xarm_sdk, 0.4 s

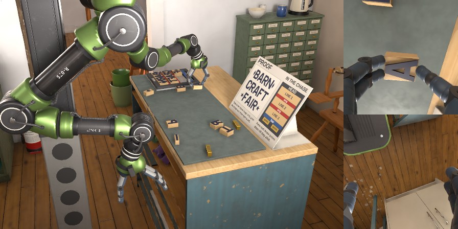R 108 -230 95, 27 -3 -96, 96 -11 27, 126, tips 0 -75 146, 12 74 147, -12 74 147. L 585 563 91, -8 0 -100, 100 2 -8, 45, tips 0 31 145, 12 -31 147, -12 -31 146. Base. Camera -71 -1175 876, 25 85 -47, 96 -29 -1
right.set_servo_cartesian([108.2, -230.3, 94.7, 164.4, -0.3, 83.3])
right.set_gripper_position(850)
right.move_thumb(0.0, -74.9, 145.6)
right.move_index(11.5, 73.7, 146.7)
right.move_middle(-11.5, 73.7, 146.7)
left.set_servo_cartesian([584.6, 562.6, 90.7, -175.5, -0.3, 91.1])
left.set_gripper_position(304)
left.move_thumb(0.0, 31.3, 145.0)
left.move_index(11.5, -30.8, 146.7)
left.move_middle(-11.5, -31.0, 146.3)
base.move(0.0, 0.0, 0.0)

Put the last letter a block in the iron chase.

right.set_servo_cartesian([108.2, -225.3, 95.9, 164.3, 0.0, 83.3])
right.move_index(11.5, 73.6, 146.8)
right.move_middle(-11.5, 73.6, 146.8)
left.set_servo_cartesian([584.5, 567.8, 87.6, -175.5, 0.1, 91.1])
left.set_gripper_position(205)
left.move_thumb(0.0, 20.1, 142.5)
left.move_index(11.5, -21.8, 144.6)
left.move_middle(-11.5, -21.9, 144.6)
base.move(-1.4, 79.1, 0.0)
